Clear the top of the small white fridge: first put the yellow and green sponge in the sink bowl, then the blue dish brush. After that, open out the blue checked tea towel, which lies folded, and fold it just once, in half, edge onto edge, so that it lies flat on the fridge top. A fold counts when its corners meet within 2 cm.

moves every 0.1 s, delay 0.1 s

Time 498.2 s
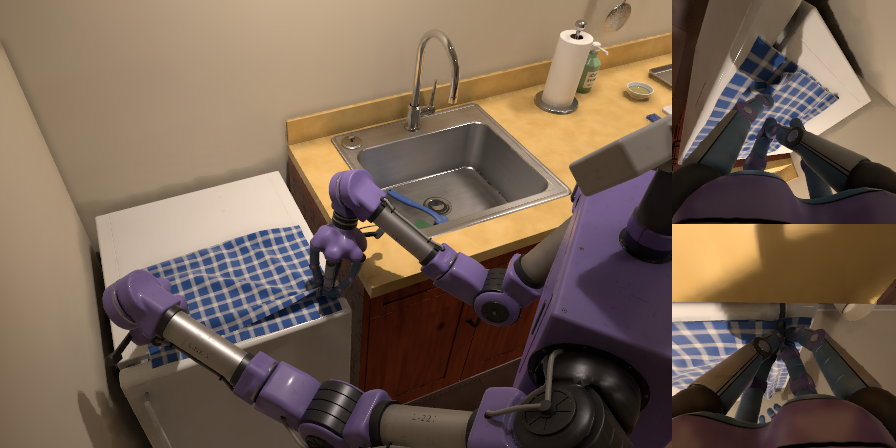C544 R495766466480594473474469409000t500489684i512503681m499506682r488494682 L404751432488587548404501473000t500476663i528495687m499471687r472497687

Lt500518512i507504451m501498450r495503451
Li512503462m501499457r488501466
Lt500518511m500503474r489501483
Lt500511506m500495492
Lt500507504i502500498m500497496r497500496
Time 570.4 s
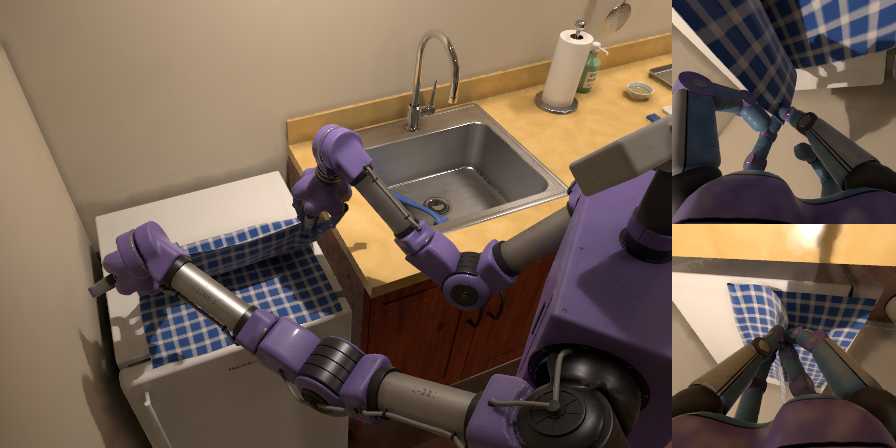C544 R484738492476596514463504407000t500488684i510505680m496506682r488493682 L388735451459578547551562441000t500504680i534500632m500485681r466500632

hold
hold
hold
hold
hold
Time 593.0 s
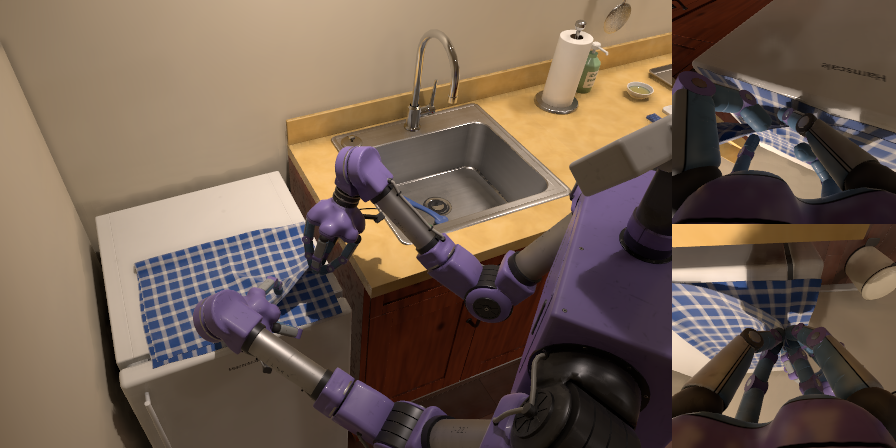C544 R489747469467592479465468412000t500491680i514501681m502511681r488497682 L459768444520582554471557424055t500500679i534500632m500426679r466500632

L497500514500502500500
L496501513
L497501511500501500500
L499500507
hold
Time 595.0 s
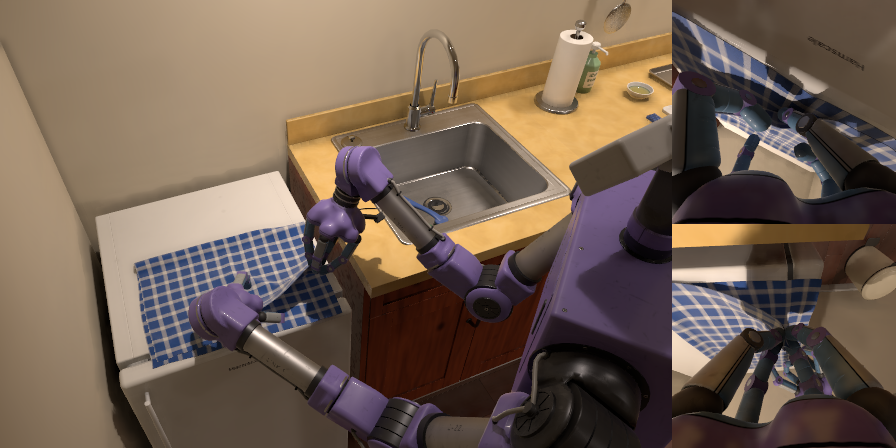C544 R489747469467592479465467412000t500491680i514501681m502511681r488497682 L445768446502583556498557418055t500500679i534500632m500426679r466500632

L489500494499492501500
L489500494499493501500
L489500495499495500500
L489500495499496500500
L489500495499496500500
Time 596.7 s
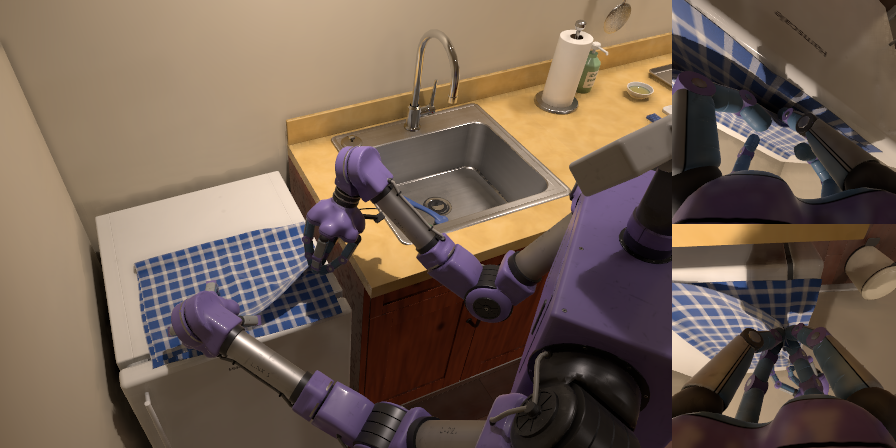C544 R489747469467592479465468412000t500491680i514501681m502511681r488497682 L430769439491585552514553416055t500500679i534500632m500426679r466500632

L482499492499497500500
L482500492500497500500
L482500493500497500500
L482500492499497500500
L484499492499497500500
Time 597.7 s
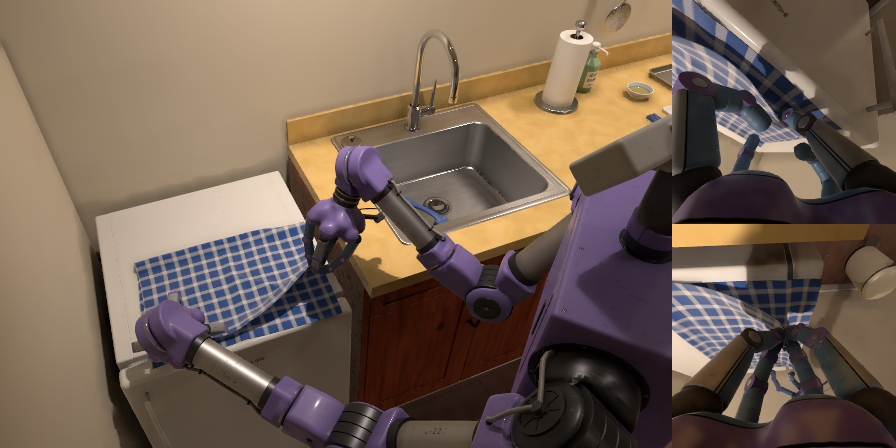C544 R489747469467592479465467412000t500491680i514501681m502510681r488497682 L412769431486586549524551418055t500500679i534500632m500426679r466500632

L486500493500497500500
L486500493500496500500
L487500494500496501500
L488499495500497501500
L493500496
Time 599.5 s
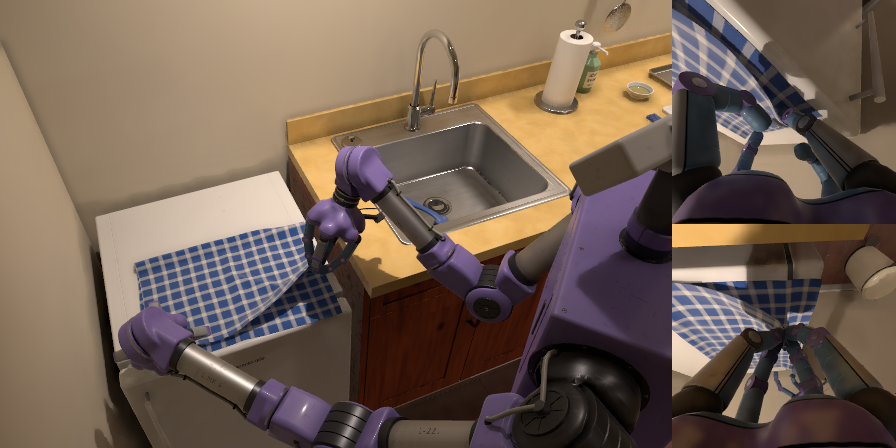C544 R489747469467592479465467412000t500491680i514501681m502510681r488497682 L404769427482586548529552419045t500500679i534500632m500435682r466500632

Lm500505502
Lm500505502
Lm500505501
Lm500505501
Lm500505501
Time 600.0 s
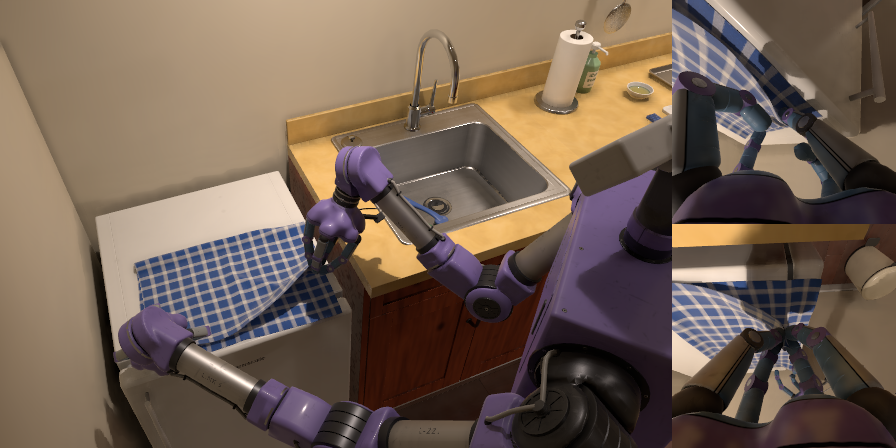C544 R489747469467592479465467412000t500491680i514501681m502510681r488497682 L404769427482586548529552419037t500500679i534500632m500443685r466500632

Lm500505501
Lm500505501
Lm500505501
Lm500505501
Lm500505501
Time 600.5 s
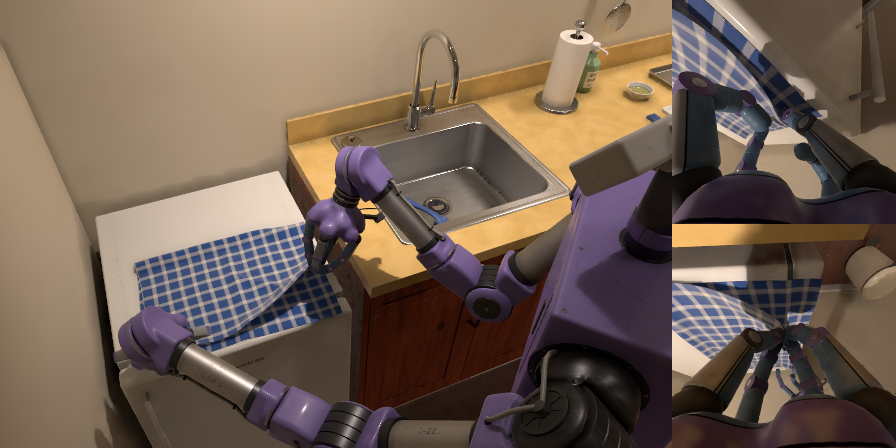C544 R489747469467592479465467412000t500491680i514501681m502510681r488497682 L404769427482586548529552419031t500500679i534500632m500449687r466500632

Lm500506501
Lm500507500
Lm500509499
Lm500510498
Lm500510498
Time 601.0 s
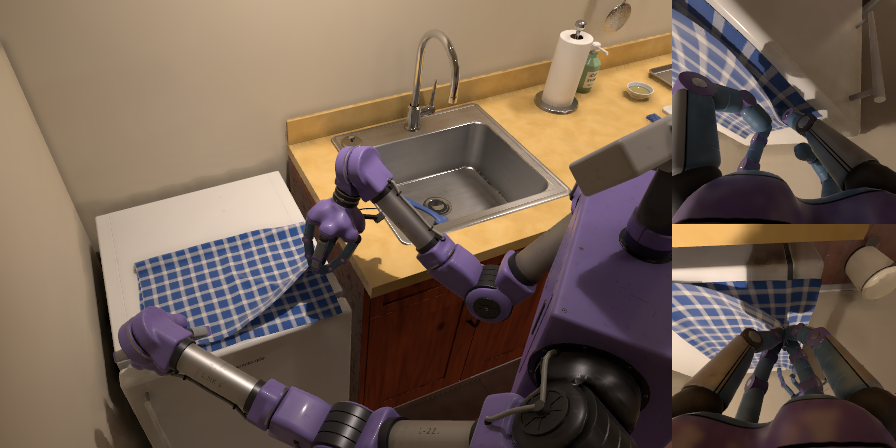C544 R489747469467592479465467412000t500491680i514501681m502510681r488497682 L404769427482586548529552419022t500500679i534500632m500458687r466500632

Lm500509498
Lm500508498
Lm500508498
Lm500508498
Lm500508498
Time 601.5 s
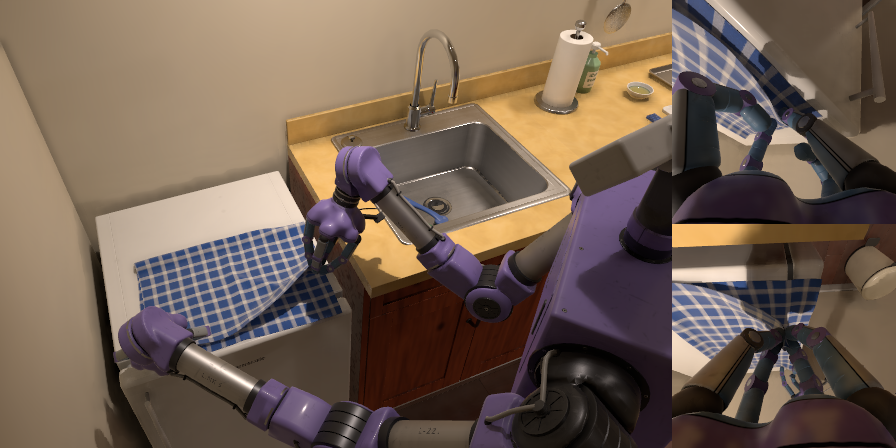C544 R489747469467592479465467412000t500491680i514501681m502510681r488497682 L404769427482586548529552419009t500500679i534500632m500471685r466500632

Lm500508498
Lm500508498
Lm500508497
Lm500509497
Lm500509496
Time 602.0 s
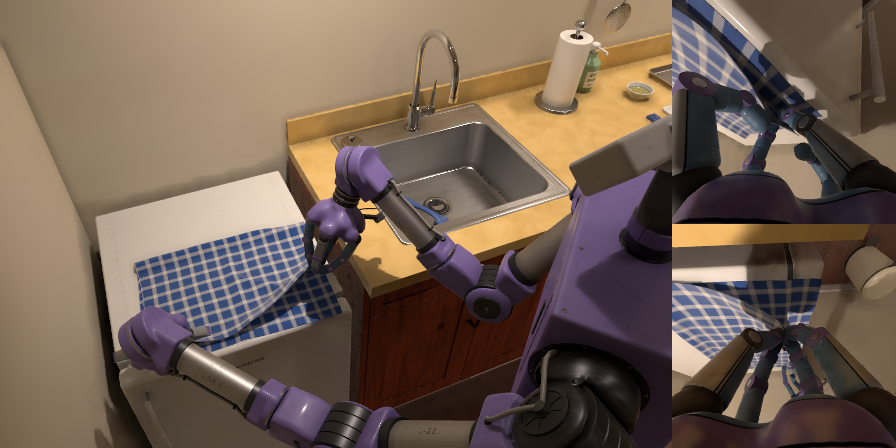C544 R489747469467592479465467412000t500491680i514501681m502510681r488497682 L404769427482586548529552419000t500502679i534500632m500482682r466500632

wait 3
R504505498499500499500 L498494500
R507509496498500499500 L497488500
R508512496498499498500 L497485500
R508512496498499498500 L498487500
R507513496498499498500 L497490499
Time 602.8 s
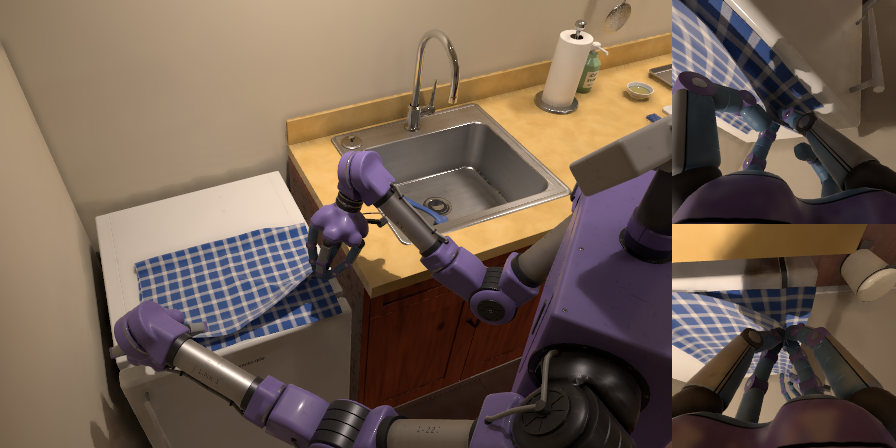C544 R492751468469592477465466413000t500491680i514501681m502510681r488497682 L403764427482586548529552419000t500502679i534500632m500482682r466500632

R507513496498499497500 L498493498
R506514496498499497500 L498497497
R505514496498500497500 L499501496
R505514497498499497500 L499504496
R503513497498498497500 L500507497
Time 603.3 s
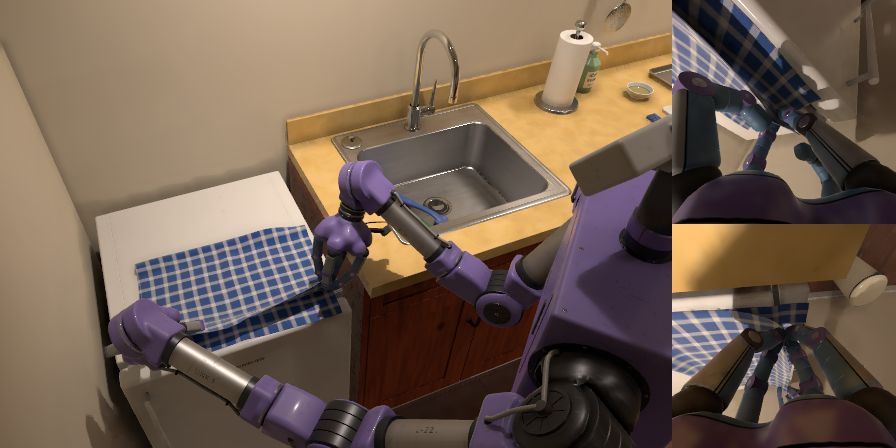C544 R495758465474593473464465414000t500491680i514501681m502510681r488497682 L402762425482586548529551419000t500502679i534500632m500482682r466500632

R502512498499498497500 L500509498
R501510498499498498500 L501509498
R501509498499497498500 L500509498
R501508498500496498500 L500508499
R500505499
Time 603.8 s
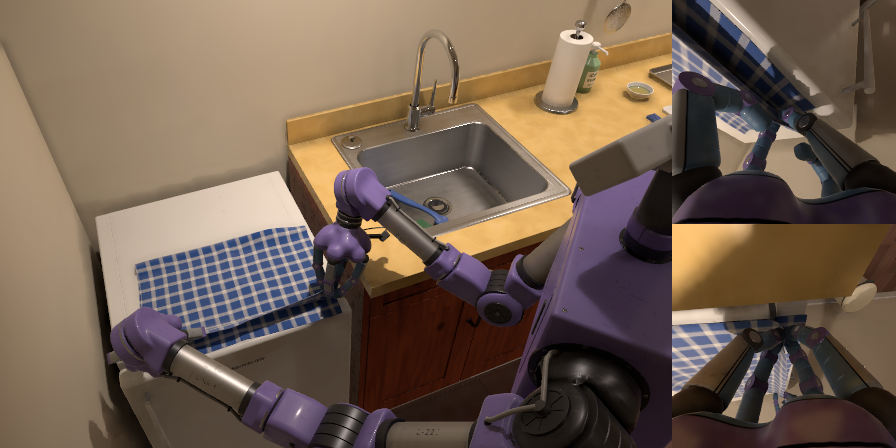C544 R496764464479593470467464413000t500491680i514501681m502511681r488497682 L402767424482586548529551419000t500502679i534500632m500482682r466500632

L500501500
R500500500
hold
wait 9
Lm500495500
hold
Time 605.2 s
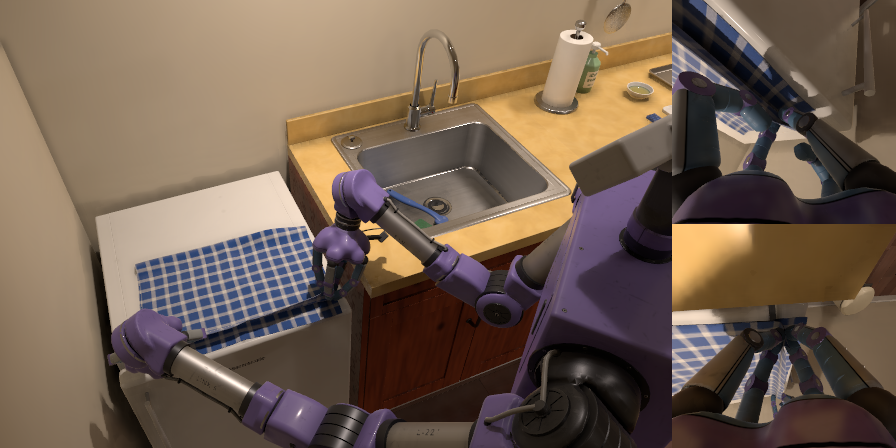C544 R496765464480593470468465412000t500491680i514501681m502511681r488497682 L402767424482586548529552419000t500502679i534500632m500482682r466500632

Lm500495500
Lm500495500
Lm500495500
Lm500495500
Lm500495500
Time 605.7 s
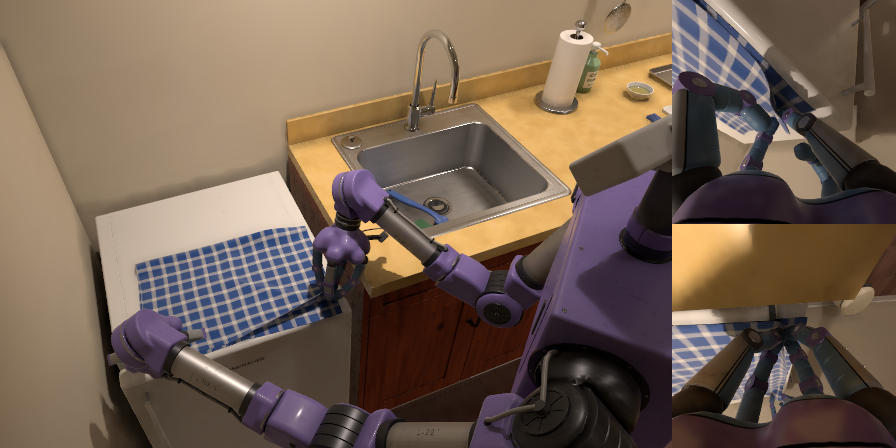C544 R496765464480593470468465412000t500491680i514501681m502510681r488497682 L402767424482586548529552419006t500500679i534500632m500475682r466500632

Lm500495500
Lm500495500
Lm500495500
Lm500495500
Lm500495499
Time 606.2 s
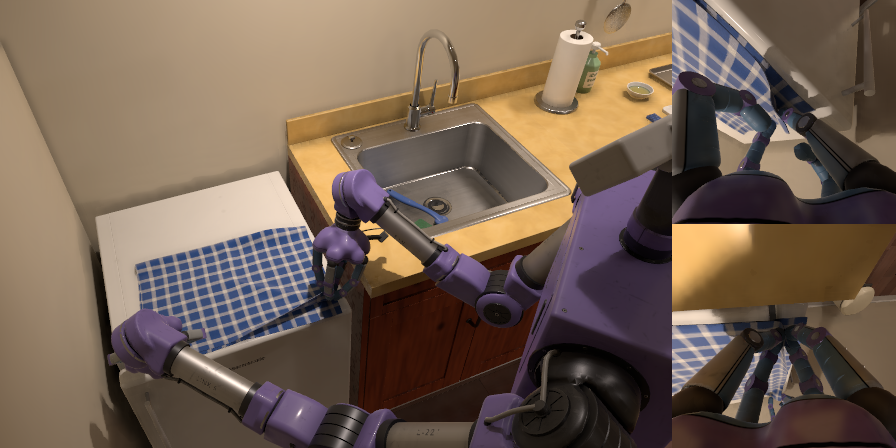C544 R496765464480593470468465412000t500491680i514501681m502510681r488497682 L402767424482586548529552419014t500500679i534500632m500467682r466500632

Ri465499476m498467476r535503475 L501500499m500495499
R501498500499499501500t500512490i476499483m498479484r524503483 L501500494m500495499
R501496500498499502500t500492498i499499493m498502494r499503494 L502500488m500495499
Rt500482500i515499497m498518498r479503500 L503500485m500495499
Rt500481501i518499499m498521499r480503498 L503501485m500495499
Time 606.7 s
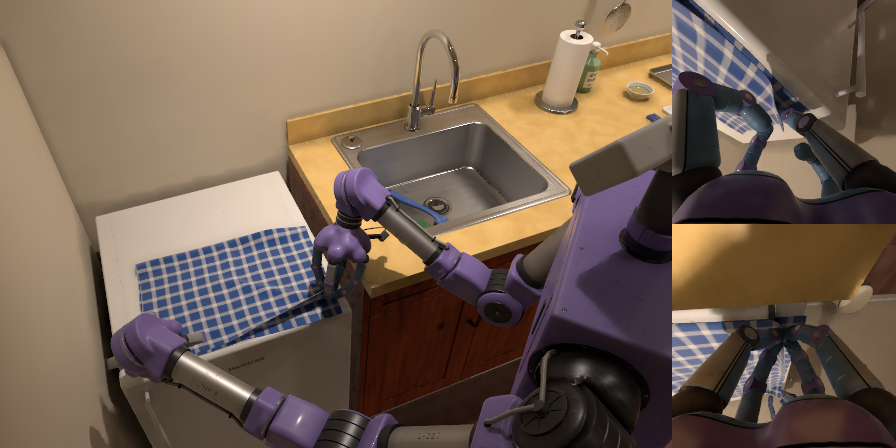C544 R496764464479592468470463412004t500488677i514501678m502512678r487498679 L403767421482586548529551419020t500500679i534500632m500461680r466500632

Rt500481501i518499502m499520502r482501500 L502500486m500495499
Rt500492500i508500502m500509502r494500500 L503500486
Rt500498500m500502501 L503494486
L504489486
Ri499500500 L504481491
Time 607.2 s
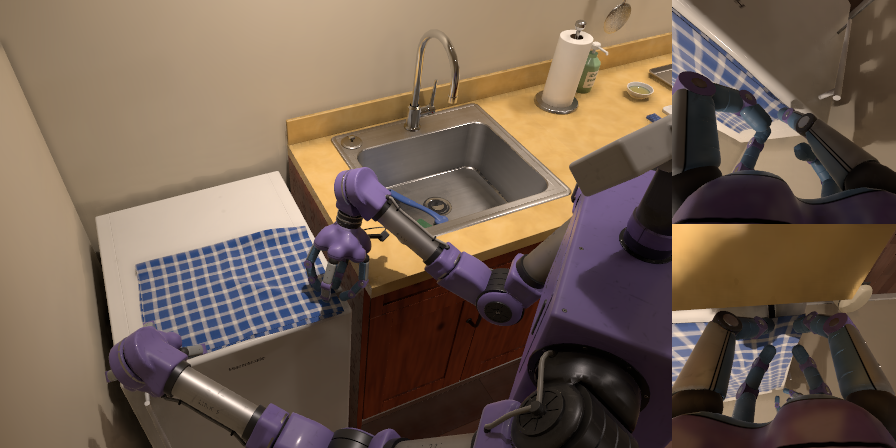C544 R496764464479592468470463412044t500468679i532500679m500532679r468500679 L404766413482586548529552420025t500500679i534500632m500456679r466500632

L504475496
L504471499
R500500499 L504471500
R502500495499499501500 L503474499
R504500492497499501500 L502480500
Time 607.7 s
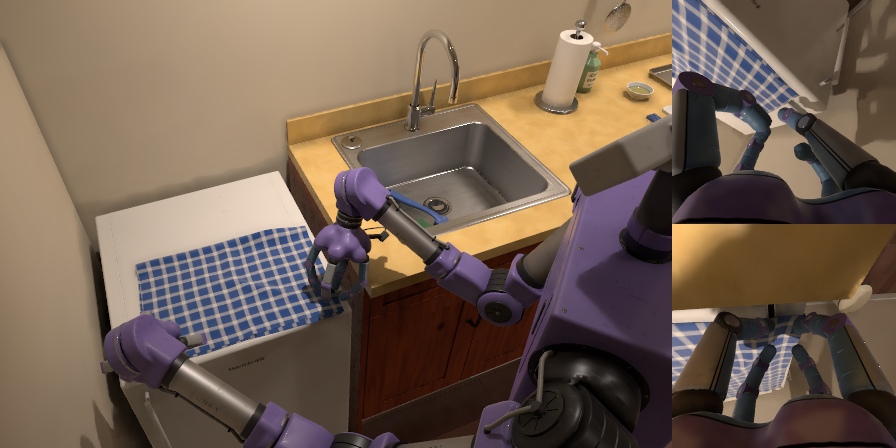C544 R496764463479592468470463412042t500469679i531500679m500531679r469500679 L407752411482586548529552420025t500500679i534500632m500456679r466500632

R505499489496499501500 L501489500
R505499488495499501500 L501497500
R505500485493499501500
R506500485492500501500 L500500500
R506497483492501501500
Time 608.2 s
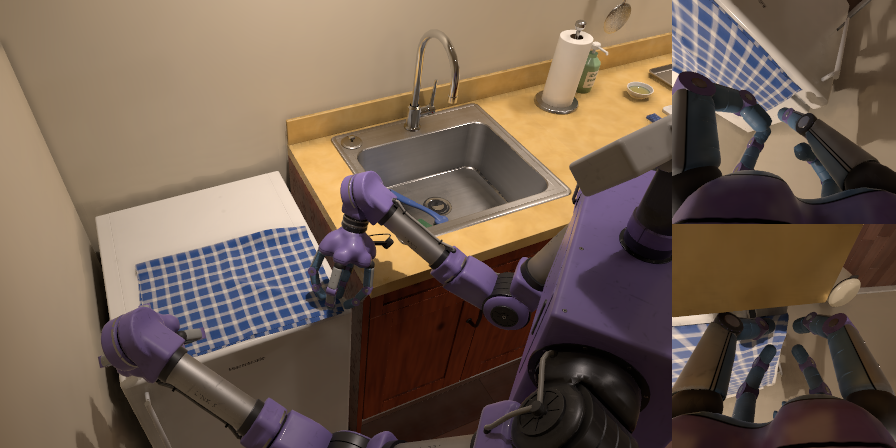C544 R499764456477588459472454416042t500469679i531500679m500531679r469500679 L407748411482586548529552419025t500500679i534500632m500455679r466500632

R506493482491502501500
R504485485491504501500
R501478489492506502500
R498473492494506503500
R495472495496506503500
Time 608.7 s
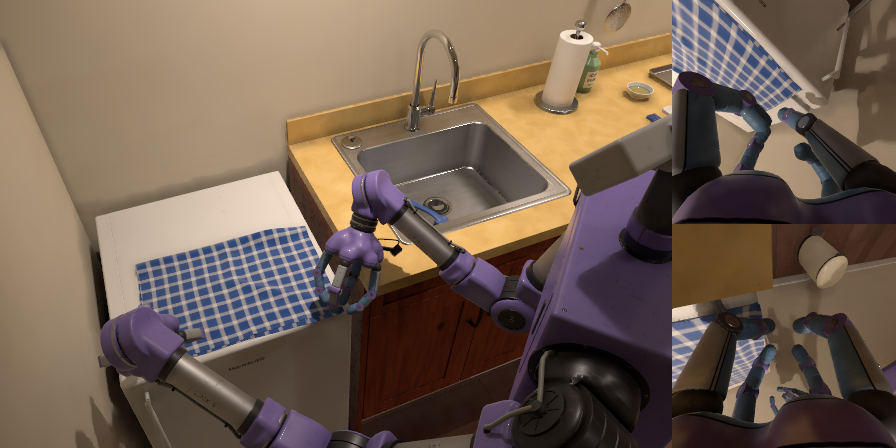C544 R501756448471581449468442425042t500469679i531500679m500531679r469500679 L407748411482586548529552419025t500500679i534500632m500455679r466500632

R494476499497505502500
R495481500498504502500
R497489500
hold
hold
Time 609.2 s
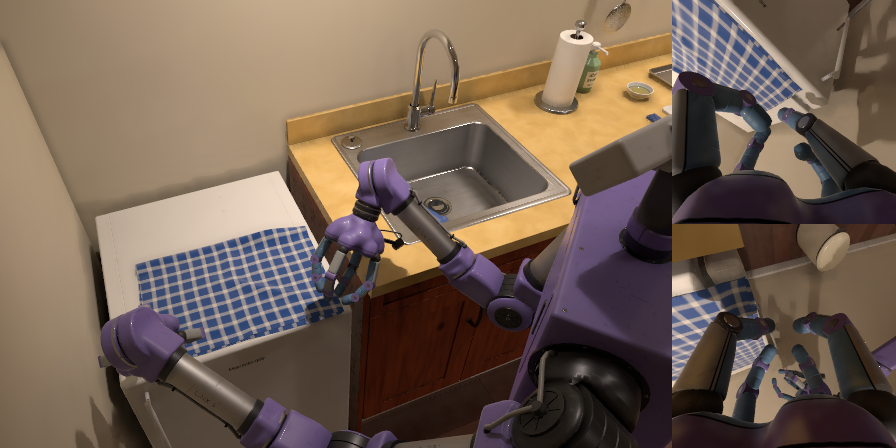C544 R498746448465578449465438430042t500469679i531500679m500531679r469500679 L407748411482586548529552419025t500500679i534500632m500455679r466500632

hold
Lt500505503i502500505m500496501r498500505
Lt500532510i512500525m500481504r488500525
Lt500571511i540500544m500458505r460500545
Lt500585502i560500540m500445500r440500541
Lt500577490i558500522m500453496r442500522
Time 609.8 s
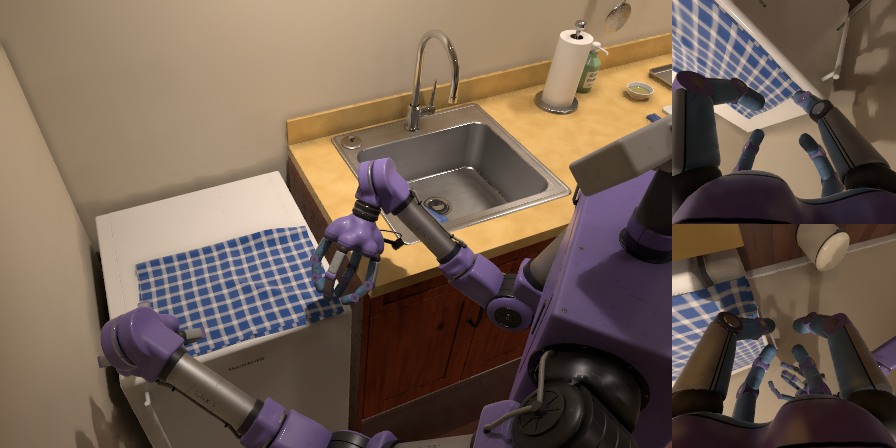C544 R498746448465578449465438430042t500469679i531500679m500531679r469500679 L407748411482586548529552419102t500550691i557500668m500428685r443500669

Lt500544488m500472494
Lt500520492i519500498r481500498
hold
Lt500503499
R499500501t500494500i506500500m500506500r494500500 L500500502t500493501i495500500m500506500r505500500
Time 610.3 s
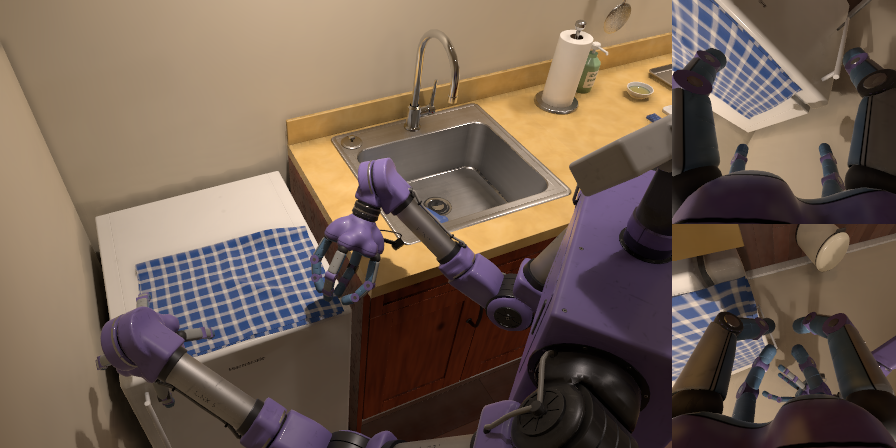C544 R498746448465578449465438430042t500469679i531500679m500531679r469500679 L407748411482586548529551419195t500610679i609500679m500390679r391500679

R493500506501504499500t500482500i518500500m500518500r482500500 L502499509502497499500t500483500i488500500m500512500r511500500
R486499512502508497500t500471500i529500500m500529500r471500500 L504498516504495497500t500486500i488500500m500512500r511500500
R480498518503512496500t500466500i536500500m500536500r464500500 L505498521505494497500t500492499i489500499m500511499r510500499
R475498522504515496500t500473500i529500500m500529500r471500500 L504497523505493497500t500497500i489500500m500511500r510500500
R473498524505517495500 L504497523505493497500t500497500i489500500m500512500r511500500
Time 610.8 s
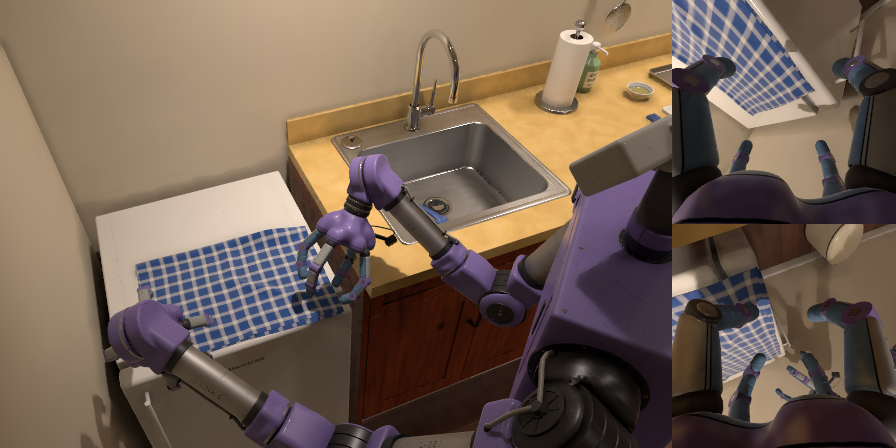C544 R492746454462581456453442433108t500435679i562500679m500563679r437500680 L409747419482584552537555425169t500594679i593500679m500406679r406500679

R472499525505517495500 L502496523506492497500t500495500i488500500m500512500r511500500
R472499525505517496500 L501496523506492496500t500493500i488500500m500512500r511500500
R473498526505518496500 L500496523506491496500t500492500i490500500m500510500r511500500
R473498526506518496500 L499496523506491496500t500491500i495500500m500505500r504500500
R473499526506518496500 L499495523507491497500t500491500i497500500m500504500r504500500
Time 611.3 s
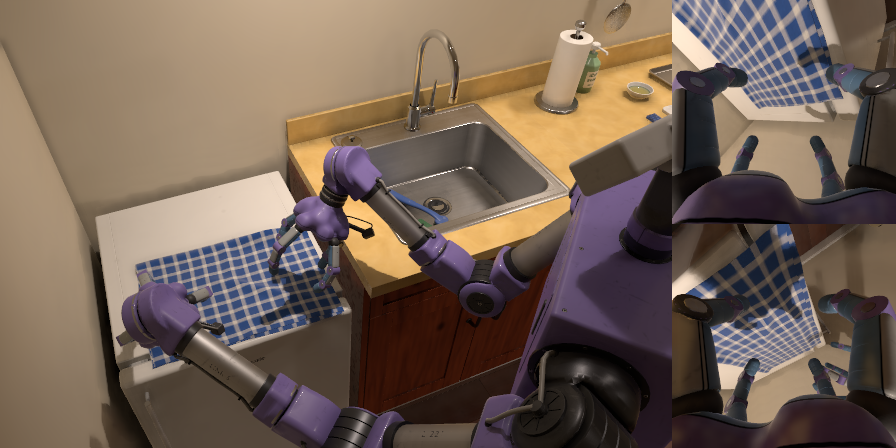C544 R477745468460588475429452448130t500425679i574500679m500574679r425500679 L409745431479579557552559438142t500585679i577500679m500423679r422500679

R474500526506518497500 L498495523507490497500t500492500m500502500r503500500
R474500525506517497500 L498497523506490496500t500496500i486500499m500514499r513500499
R475501525506517497500 L497497523506490496500i499500500m500501500r502500500
R475502525507518498500 L496497523507490496500t500497500i495500500m500505500r505500500
R476503525507518498500 L496498523507489496500t500498499i506500500m500494500r495500500
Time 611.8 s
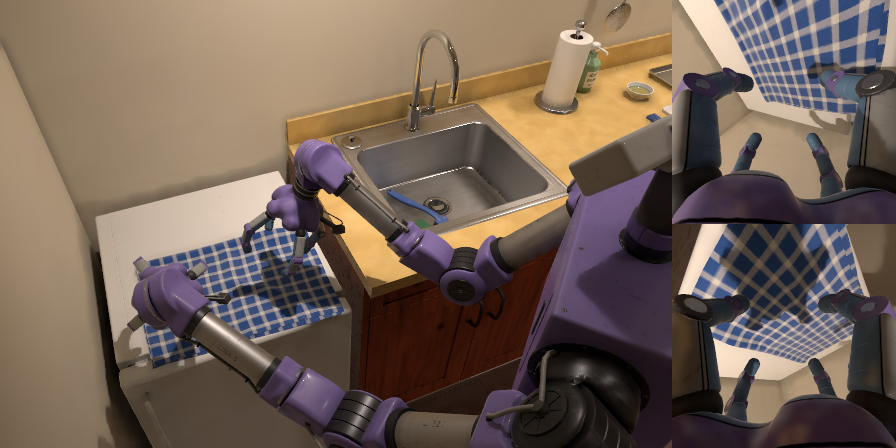C544 R463746482462592496413462469130t500425679i574500679m500575679r425500679 L408743444474574562566560455126t500576679i570500679m500430679r429500679

R475503525508517498500 L496499523507489496500t500499500
R476504526508517499500 L497502523507489496500
R477505525508517500500 L497504523507489496500
R478508525509517500500 L497506523507489496500
R478510525509517500500 L498509522506490496500
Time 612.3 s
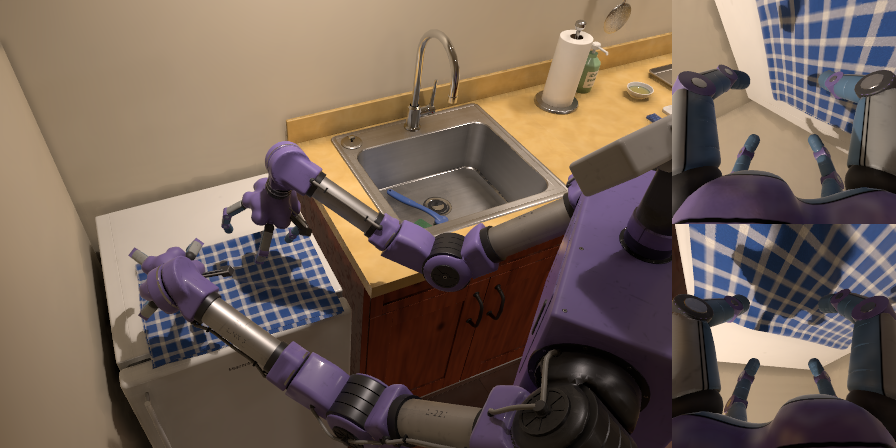C544 R450748497468593519405468493130t500425679i574500679m500575679r425500679 L406743456467569565578558478129t500575679i574500678m500426678r426500679

R480512524509516501500 L499513519506490497500
R482513523509515502500 L499515517505491498500
R486513518508512503500 L500517515504492498500
R490510512506508502500 L500515512504493498500
R496506506 L502509507
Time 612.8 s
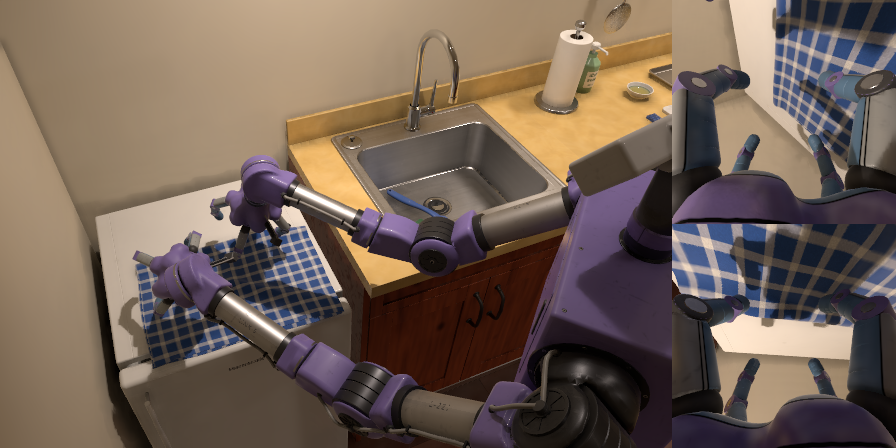C544 R441755509474588539407467513130t500425679i574500679m500575679r425500679 L405751466460565565584555496129t500575679i574500678m500426678r426500679

R499502502501501501500 L501503501
R500500500
hold
R500502499 L500501500
R500507500 L500507500
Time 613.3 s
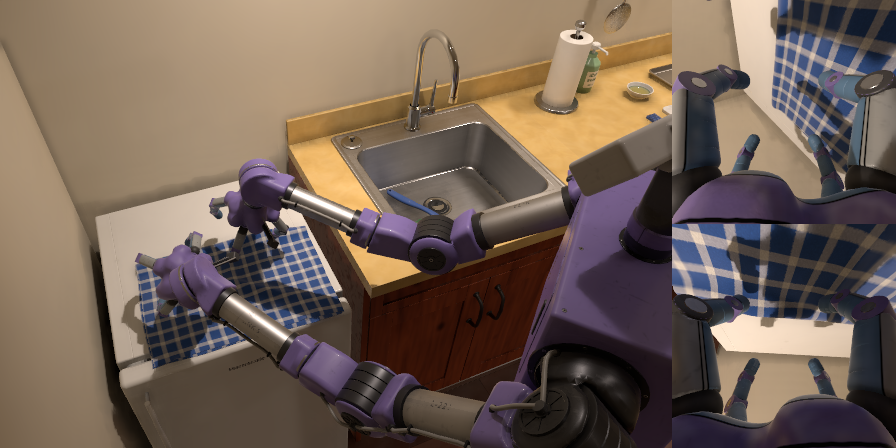C544 R441755510474588541407466515130t500425679i574500679m500575679r425500679 L405752467459564565584554499129t500575679i574500678m500426678r426500679

R500513500 L500513500
R500515500 L500515500
R500513500 L500513500
R500510500 L500510500
R500507500 L500507500
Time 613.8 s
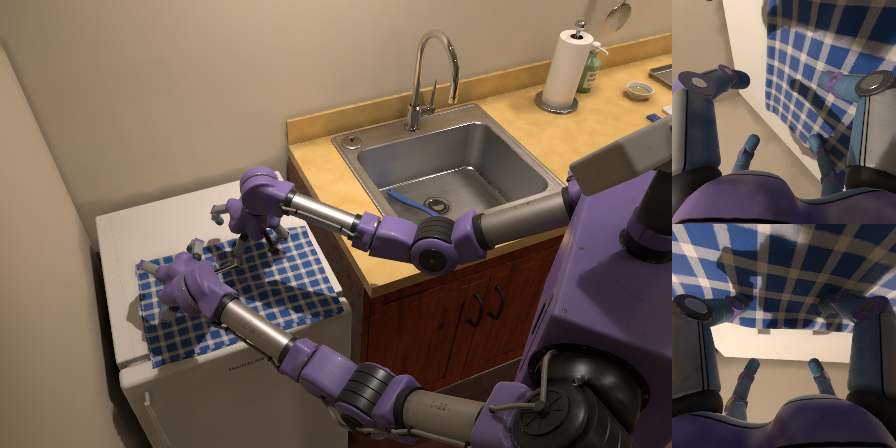C544 R440762510474588541407466515130t500425679i574500679m500575679r425500679 L405758467459564565584554499129t500575679i574500678m500426678r426500679

R500504500 L500503500
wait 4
Ri501500500 L500502500
R500502501 L500502501
R499502503i501499500 L499502502
R498502505 L497502504t500502499
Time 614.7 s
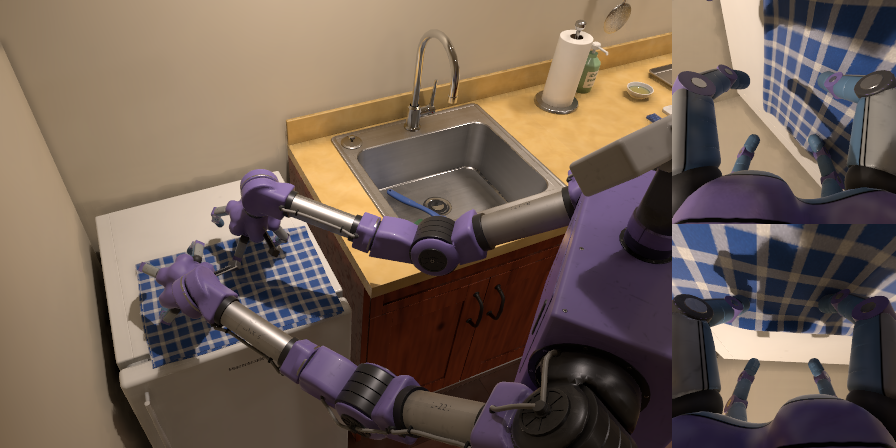C544 R440763510474588541407466515130t500425679i574500679m500575679r425500679 L405759467459564565584554499128t500574679i574500678m500426678r426500679

R496502507 L496502506
R496502508 L496501507
R496502509i501500500 L496501507t500502500
R496502508 L497501507r499501500
R497502505 L498501505t500502501
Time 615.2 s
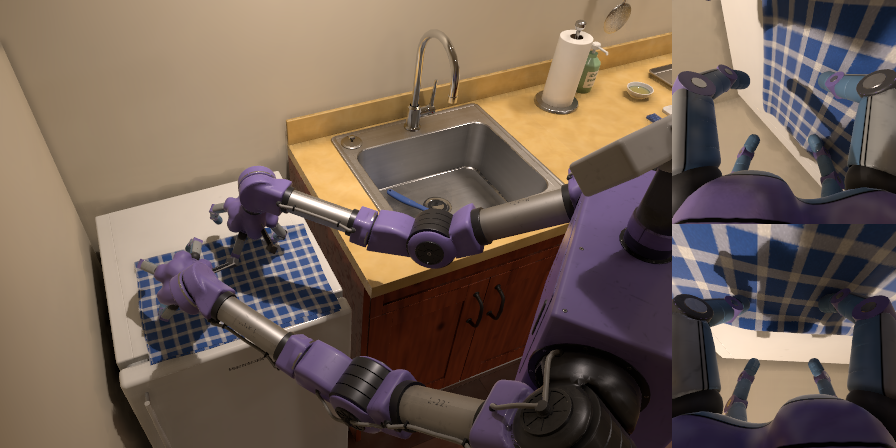C544 R439763513475588541407466515130t500425679i575500679m500575679r425500679 L403759470460564565584554499129t500574678i574500678m500426678r426500679

Lt500502501
Rt500499499
hold
R500502501
R499502503 L498502502t500503501
R497502505502500501500 L497502504
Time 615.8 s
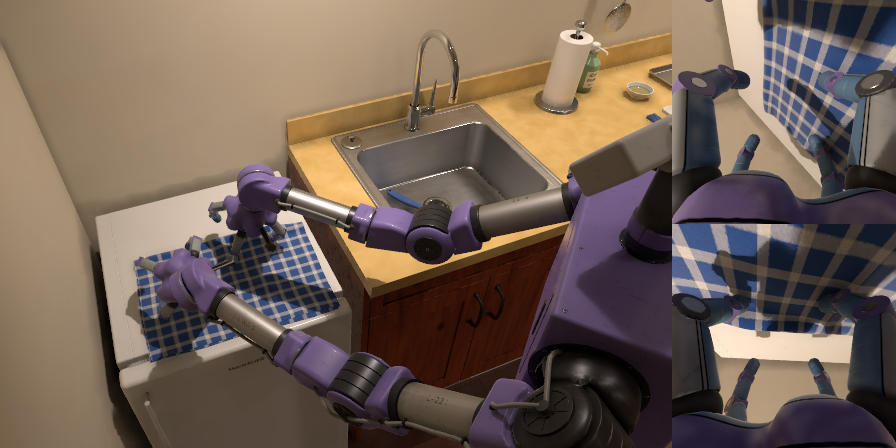C544 R438763515474588541407466515130t500425678i575500679m500575679r425500679 L403759471460564565584554499129t500574679i574500678m500426678r425500679

R495502508t500500501i501499500 L496502506
R495502509 L495502507
R495502511502500501500 L495502508
R495502511 L495502508501499501500
R494502511502500501500 L495502508t500502499
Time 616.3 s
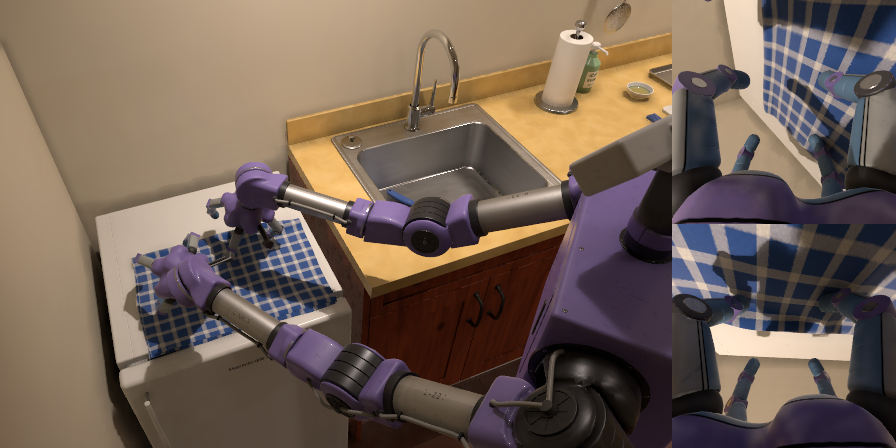C544 R436762518473587542408465514130t500425679i575500679m500575679r425500679 L401759474460564565584554499129t500575680i574500678m500426678r425500679

R494502511502500501500 L494502508
R495502510502500501500 L495502507
R495502510502500501500 L495502507t500502500r499500500
R495502508i500500501 L496502506
R496502507 L497502505500500501500
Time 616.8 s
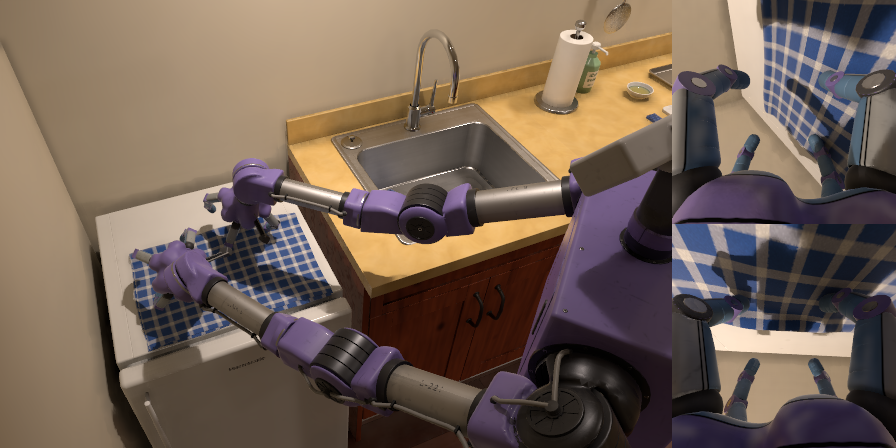C544 R433762524472586544408463513130t500425679i575500678m500575679r425500679 L398759478459564565584554500130t500575678i574500678m500426678r426500679

R498502505501500501500
L499502501
Ri499500500 Lr499500501
hold
R500502501 L499501500
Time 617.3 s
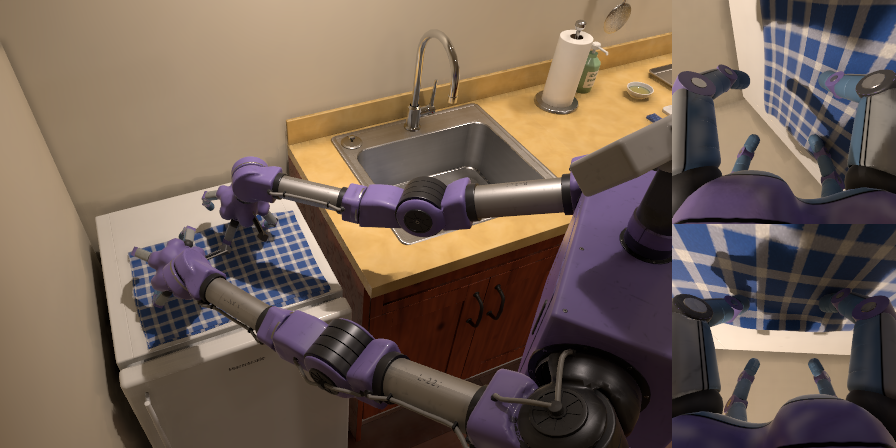C544 R432762525472585544408463513130t500425679i575500679m500575679r425500679 L397759479459563565584554500130t500575679i574500678m500426678r425500679

R500496501 L500494499
R500489501 L501486498
R500482500 L504477494501500501500t500499500
R500480500 L507473489t500498500r501500499
R500482500 L507477488
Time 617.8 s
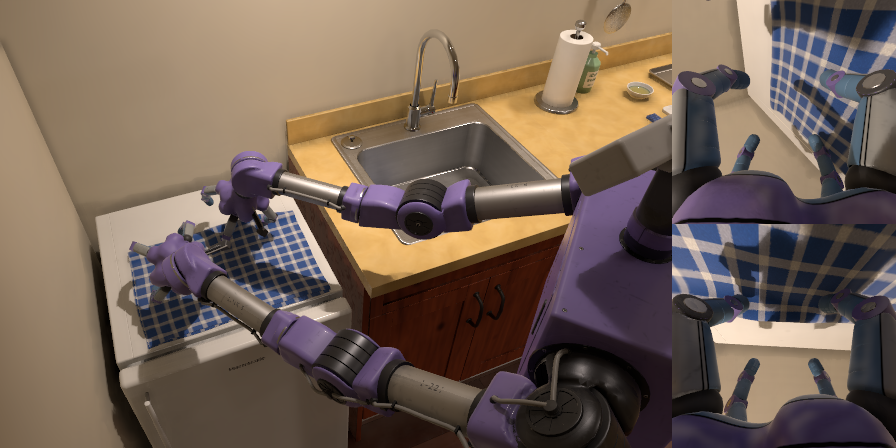C544 R432757525471585545408462513130t500425679i575500679m500575679r425500679 L399752477458563566583555500131t500576679i574500678m500426678r425500680

R500484500 L506482491
R500490500 L503490495
hold
hold
hold
R502501501501501500500t500506500i494500500m500494500r505500500 L504494493499500500500
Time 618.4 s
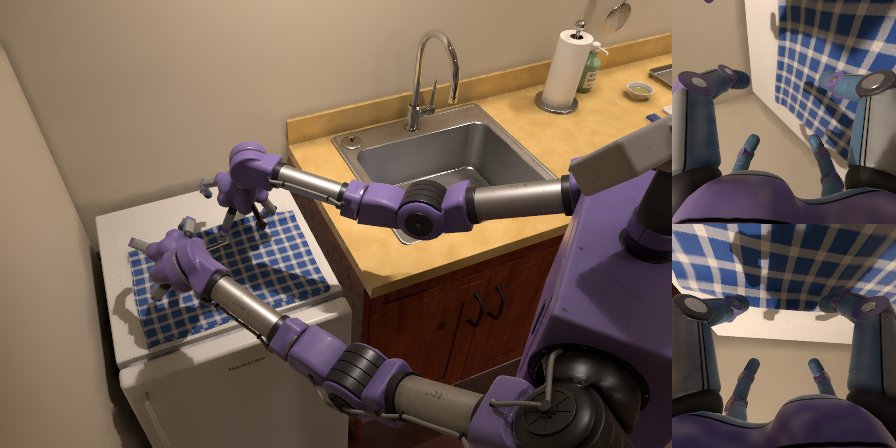C544 R432751525472585545408462513130t500425679i575500679m500575679r425500679 L401746474458563566583555500130t500575679i574500678m500426678r426500679

R503501503502502501500t500512500i488500500m500488500r512500500 L507488486498500501500
R504501504503502501500t500512500i488500500m500488500 L511484478497500502500
R504501505503502501500t500512500i488500500m500488500r512500500 L513482473496500502500
R504502504502502501500t500512500i488500500m500488500r512500500 L515482470496500501500
R504502504502502502500t500512500i488500500m500488500r513500500 L515482470497500501500
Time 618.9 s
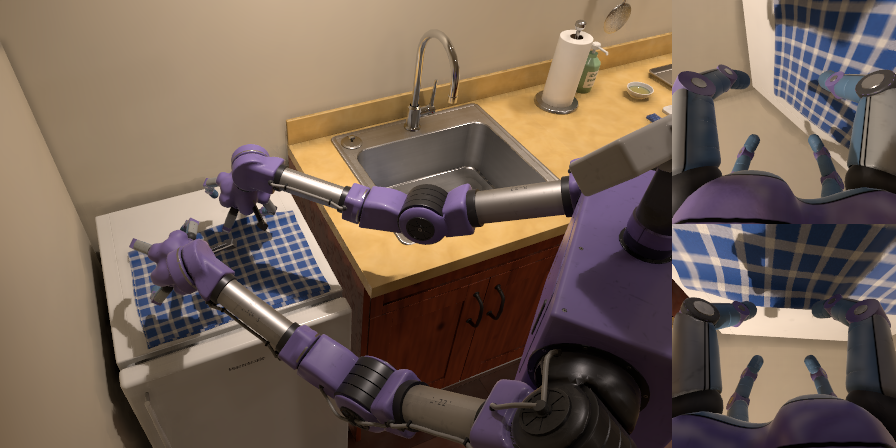C544 R434752527472583549409461515101t500440679i561500679m500561679r438500679 L406739463456565563582557498130t500575679i574500678m500426678r426500679

R504501504503502502500t500504499i494500499m500494499r506500499 L515484469497499502500
R505502503503502501500t500514496i479500494m500479494r521500494 L516484469496499502500
R504501504503502501500t500505499i494500499m500494499r507500499 L516485469496499501500
R504502504502502501500t500513497i483500495m500484496r517500495 L516486468496499501500
R504502504502502501500t500495502i507500503m500508503r493500503 L517487467497499501500
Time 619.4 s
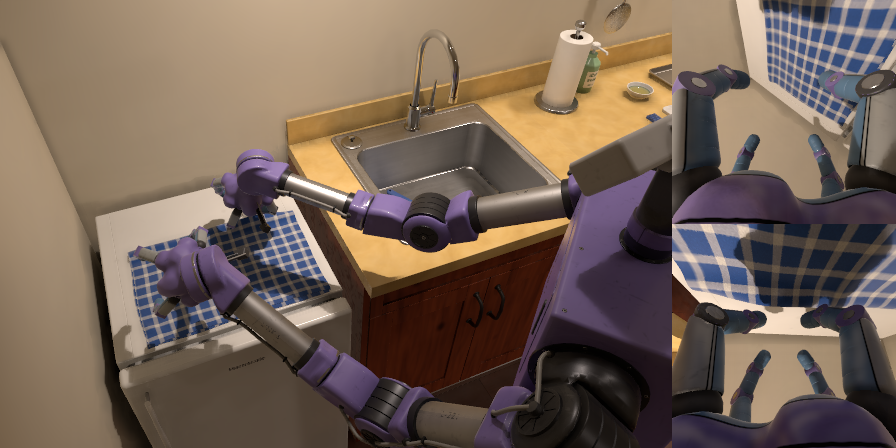C544 R436753530472580553411458516068t500455677i543500676m500543676r457500677 L414730447453567558580560496130t500575679i574500678m500426678r426500679

R503502504503501502500 L517488467497499502500
R502505504502501501500m500510503 L516489467496499502500
R501508504501501500500i505500501 L517490468496499501500
R500509504 L517491467496498501500
R499510503 L517493466496498501500
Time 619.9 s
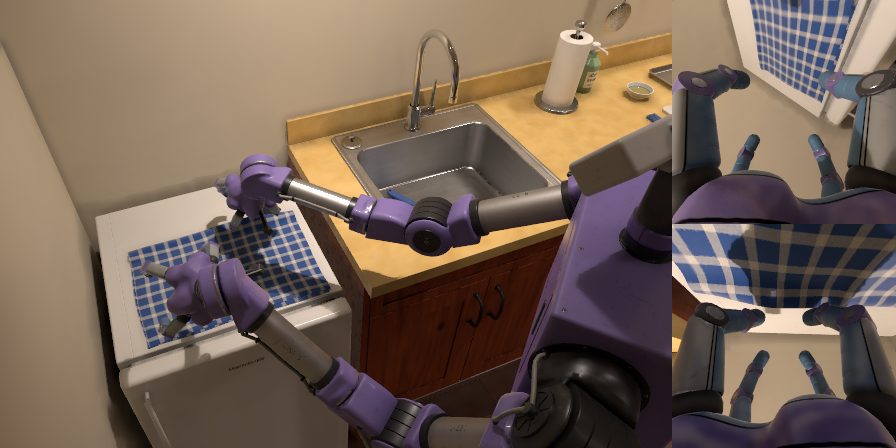C544 R437755532471578556412456517079t500451679i549500679m500549679r451500679 L422724431450568554578562494130t500575679i574500678m500426678r426500679

R499509504 L517494466496498501500
R499508504 L517495466496498501500
R499507504 L518496467496498501500
R498507503 L517496468496498501500
R498507503 L514497473496499501500
